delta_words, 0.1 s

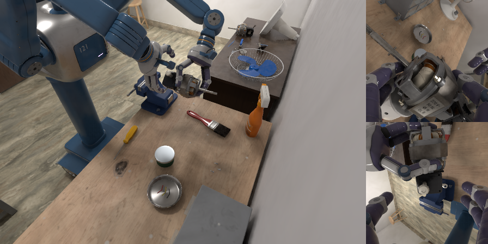R -53 404 585, 30 78 55, -35 63 -70, 106, tips 0 -62 145, 12 61 147, -12 61 147. L 32 467 583, -33 67 -66, -86 -51 -9, 67, tips 0 45 145, 12 -36 146, -12 -42 147. Camera 726, 1 74 67, 100 -2 0

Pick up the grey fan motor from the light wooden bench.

R right 1 down 10 away 7 tipnear 2 ccw 1 close 17t500511500i500489500m500489500 L left 1 up 3 away 1 tipaway 0 close 15t500464491i500528493m500533492
